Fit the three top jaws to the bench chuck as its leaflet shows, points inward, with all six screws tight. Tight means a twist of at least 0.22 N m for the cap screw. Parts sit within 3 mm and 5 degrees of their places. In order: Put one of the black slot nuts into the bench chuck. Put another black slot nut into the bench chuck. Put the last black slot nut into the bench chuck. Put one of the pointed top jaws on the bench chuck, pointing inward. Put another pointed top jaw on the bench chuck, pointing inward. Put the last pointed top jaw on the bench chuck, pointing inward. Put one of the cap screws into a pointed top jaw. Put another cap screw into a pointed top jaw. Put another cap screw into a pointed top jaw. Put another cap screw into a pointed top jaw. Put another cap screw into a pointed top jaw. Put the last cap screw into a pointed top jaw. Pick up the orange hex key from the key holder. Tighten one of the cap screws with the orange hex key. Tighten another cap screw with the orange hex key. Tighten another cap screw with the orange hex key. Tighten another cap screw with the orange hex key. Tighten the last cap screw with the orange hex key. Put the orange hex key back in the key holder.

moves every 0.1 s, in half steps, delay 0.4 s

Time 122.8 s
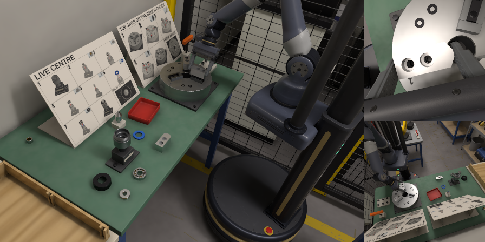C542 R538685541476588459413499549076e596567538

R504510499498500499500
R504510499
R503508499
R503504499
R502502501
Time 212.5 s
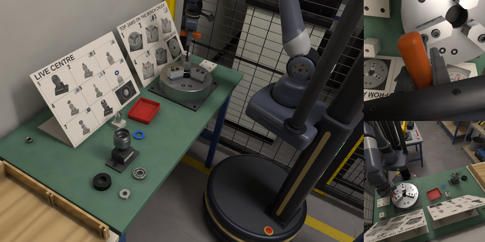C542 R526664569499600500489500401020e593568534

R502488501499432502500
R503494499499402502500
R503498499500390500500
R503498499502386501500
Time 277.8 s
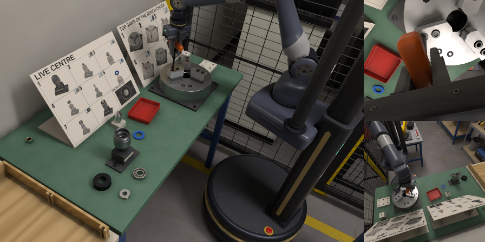C542 R509662539499600500579501561020e585570523

R502498501502386501500
R502496501500386500500
R502498501500388500500
R502498501500388500500
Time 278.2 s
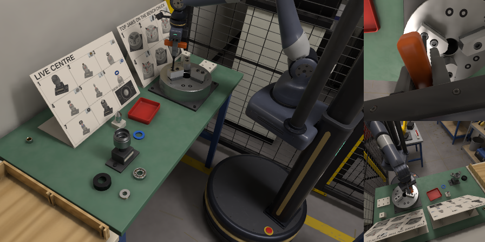C542 R510662539500600500504500600020e585570523

R502498501500384500500
R502498501500386500500
R502498501500384500500
R502496501499384502500
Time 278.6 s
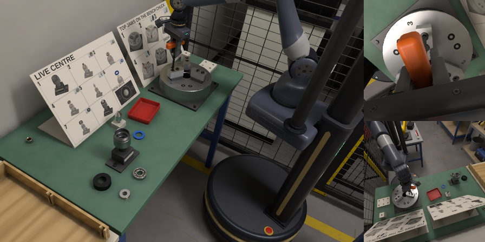C542 R510662539500600500426499568020e585570523

R502498501499392502500
R504498501500434500500
R504498501500478500500
hold
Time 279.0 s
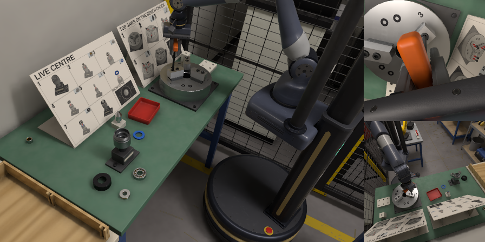C542 R509662539500600500401500487020e585571523

hold
R502498501500502500500
R502502501500504500500
R502506501500508500500
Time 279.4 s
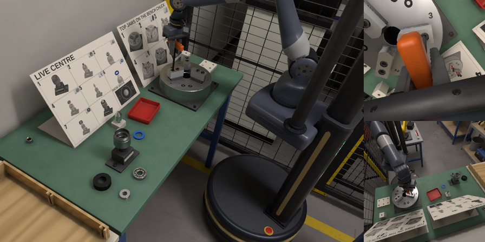C542 R509662540499600500420500440020e585571523

R502508501500518500500
R502504501500554500500
R504502501500592500500
R504500499500608500500
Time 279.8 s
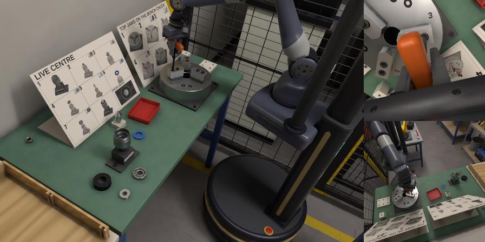C542 R509663540499600500419500441020e585571523

R504500499500614500500
R504500499500614500500
R504500499500612500500
R504500499500614500500
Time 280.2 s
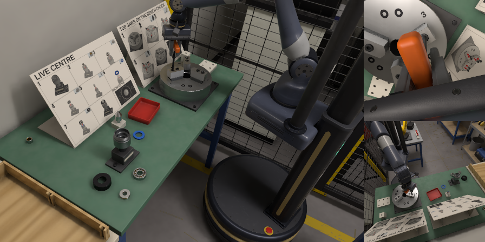C542 R509664540499600500401499487020e585571523

R504500501498612499500
R504500501498614499500
R503500499498614499500
R503500499500614500500
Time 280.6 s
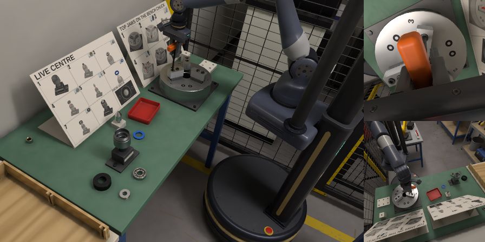C542 R510664539499600501426499567020e585571523

R503500499500612500500
R503500499498614499500
R503500499498614499500
R502500501500612500500
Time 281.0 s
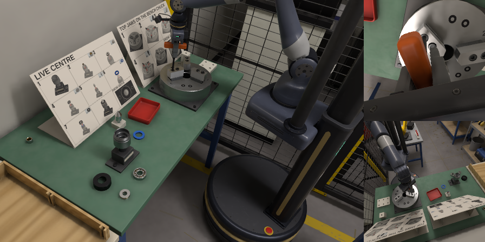C542 R510664539499600500503500600020e585571523

R502500501500612500500
R503500499500614500500
R502498501500614500500
R502498501500614500500
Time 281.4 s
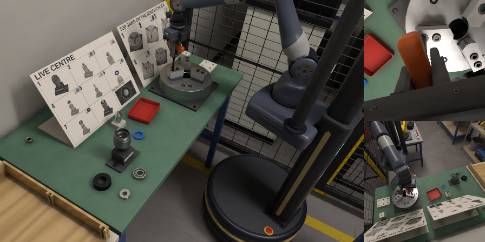C542 R509664539500600500578500563020e585571523

R502498501500612500500
R502498501500614500500
R504498501499610502500
R504498501499594502500
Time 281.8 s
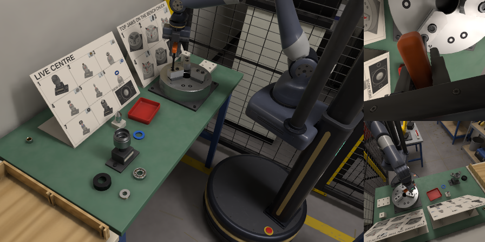C542 R509664539500600500598501481020e585571523

R504498501500572500500
R502498501500542500500
R504498501500516500500
hold
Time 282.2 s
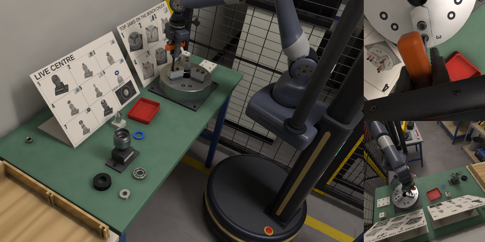C542 R509664539499600500553501415020e585571523

hold
R504486501500488500500
R504474499500466500500
R504472499500432500500
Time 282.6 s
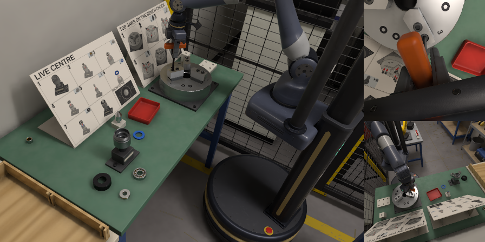C542 R509664539499600500530501405020e585571523

R504484499500400500500
R504494501500388500500
R506498502500388500500
R508498502500386500500
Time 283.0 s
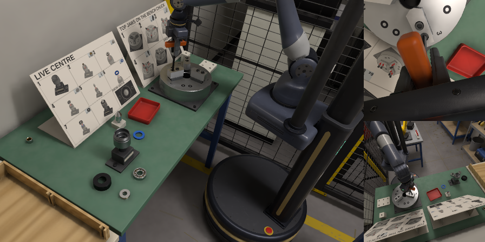C542 R509661539499600500548501412020e586570523

R510498503500386500500
R509498505500384500500
R509498505500386500500
R511498506500386500500
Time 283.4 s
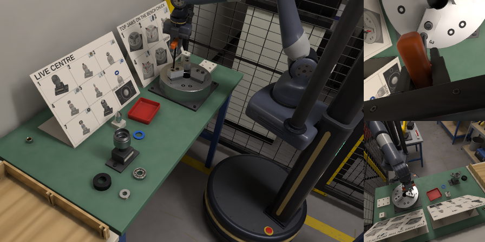C542 R510660539500600500597500477020e586570523

R511498506500384500500
R511496506500384500500
R511496506500386500500
R509498505500384500500
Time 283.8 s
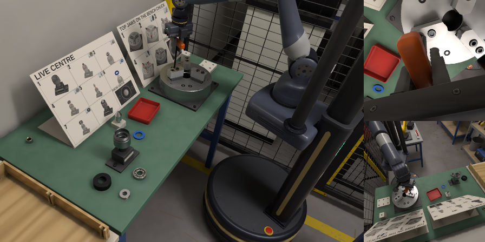C542 R511660540500600500580500560020e587569523

R509498505500386500500
R509498505500384500500
R507498504500384500500
R506498502500388500500
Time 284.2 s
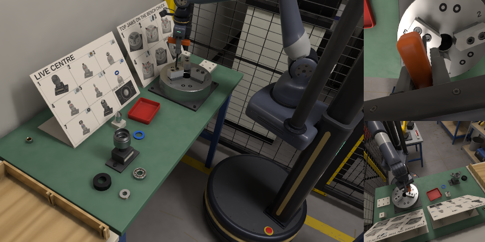C542 R513660542500600500504500600020e588568523

R506498502499384502500
R506498502499384502500
R503498503500384500500
R502500501502386501500
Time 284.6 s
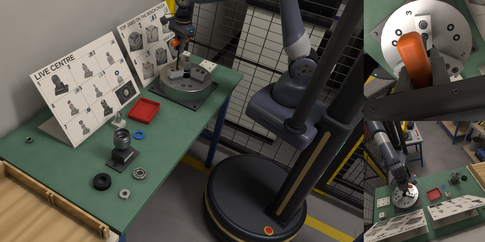C542 R514660542500600500425500567020e589568523

R502502501502394501500
R502500501500434500500
R502498501499476502500
hold
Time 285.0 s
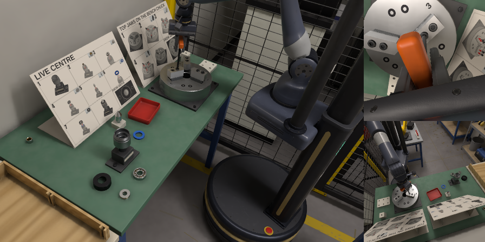C542 R515660543500600500401500485020e589568523

R504498501500500500500
hold
hold
R503500499500504500500
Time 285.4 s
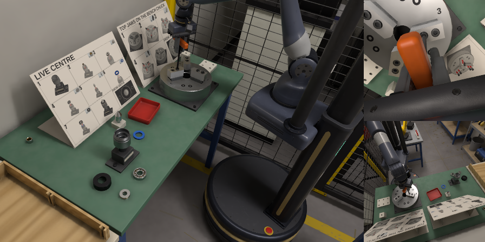C542 R515661543499600501415499447020e590568523

R503502499498506499500
R502506501498508499500
R504508501500518500500
R504506501500554500500
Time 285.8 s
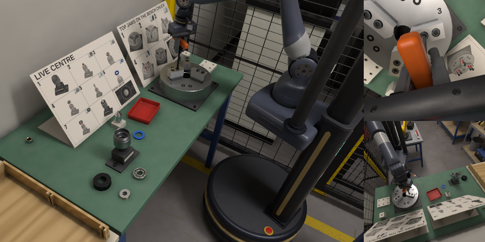C542 R515661543499600501415500447020e589568523

R504502499500594500500
R504500499500612500500
R504500499500614500500
R503500499498614499500
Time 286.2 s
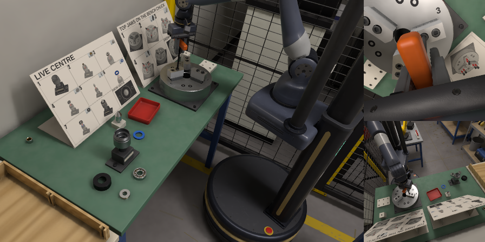C542 R515662543499600500409499459020e589568524

R503500499498616499500
R503500499498614499500
R503500499498616499500
R503500499498616499500
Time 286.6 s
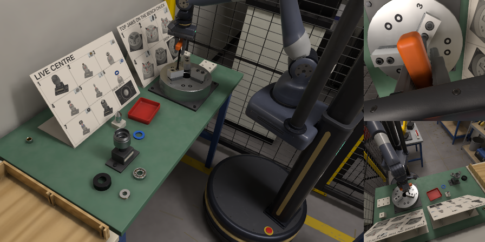C542 R515663543499600501409499540020e589568524

R503498499500616500500
R503498499500616500500
R503498499499614502500
R503498499499614502500
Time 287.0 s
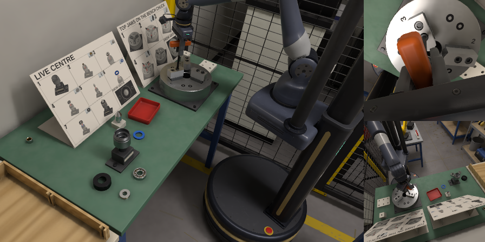C542 R515663543500600500472500596020e589568524

R502498501497614501500
R502498501497614501500
R502498501500614500500
R500498500500614500500
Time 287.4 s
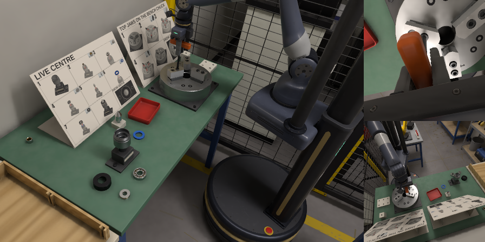C542 R515663542499600501557500582020e589568523

R502498501500616500500
R502498501499614502500
R502500501499616502500
R502500501500614500500
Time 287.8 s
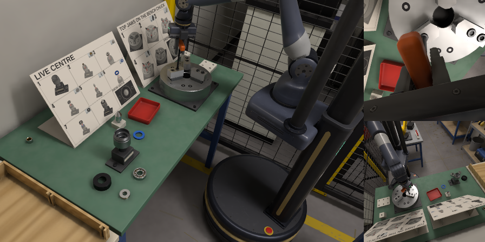C542 R515663542500600500600500510020e589568524

R502500501500614500500
R502500501500612500500
R502498501500608500500
R502498501500568500500
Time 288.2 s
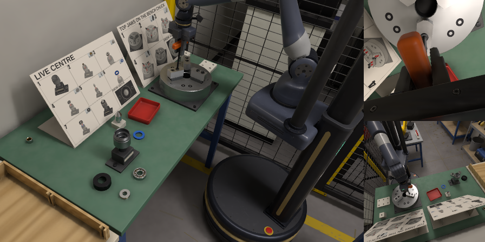C542 R515663542499600500570501429020e589568524

hold
hold
R502498501500500500500
hold
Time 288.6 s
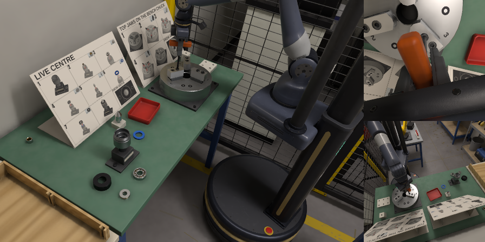C542 R514663542499600500499500400020e589568524

R504498501500498500500
R504490501500486500500
R502484501500466500500
R502486501500432500500
R503496499500402500500
R504498499500388500500
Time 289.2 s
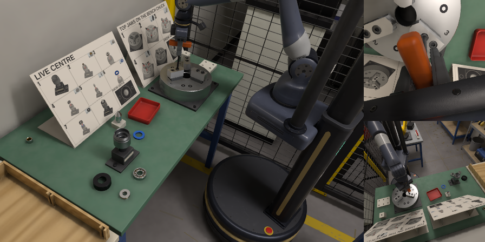C542 R514663542500600500495500400020e588569524

R504498499500386500500
R503498499499388502500
R502498501499388502500
R504498501500388500500
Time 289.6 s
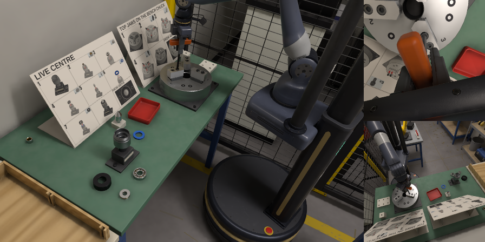C542 R514661542500600500543500410020e589568523

R504498501500386500500
R504498499500384500500
R504498501500386500500
R504498501500388500500
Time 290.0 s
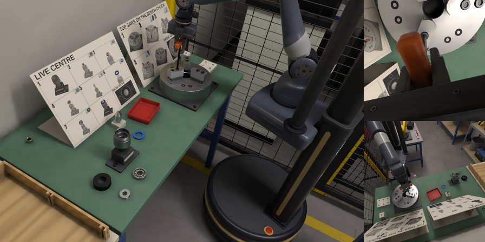C542 R515661542499600500597501475020e589568523

R502498501500386500500
R502496501500386500500
R504496501500386500500
R504498501500384500500
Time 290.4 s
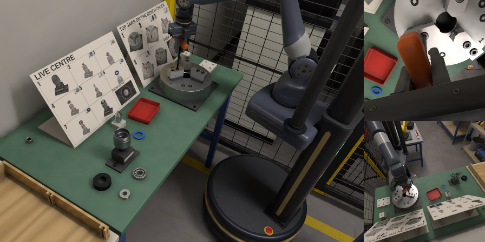C542 R515661542499600500581501558020e589568523

R502498501502386501500
R501498503501388503500
R502498501500386500500
R502498501500384500500
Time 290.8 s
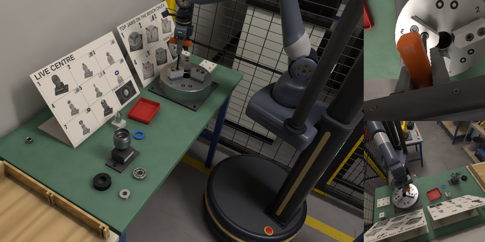C542 R515661542500600500508500600020e589568524

R502498501500386500500
R504498501500386500500
R502498501500386500500
R502498501500386500500
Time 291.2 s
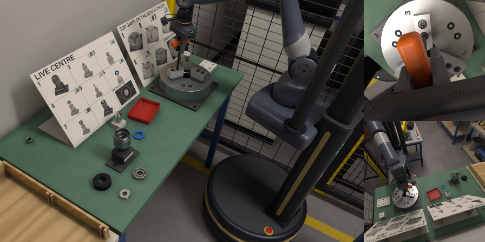C542 R515661543500600500428500570020e589568523

R502498501499394502500
R502498501499436502500
R502498501500478500500
R502498501500496500500
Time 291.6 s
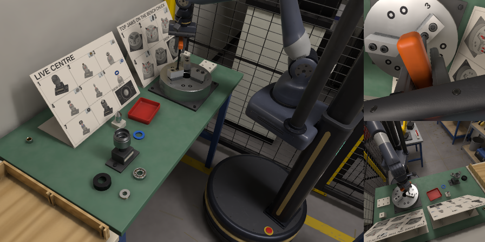C542 R515661543500600500401500490020e589568524

hold
hold
R504500499500502500500
R504502499500506500500
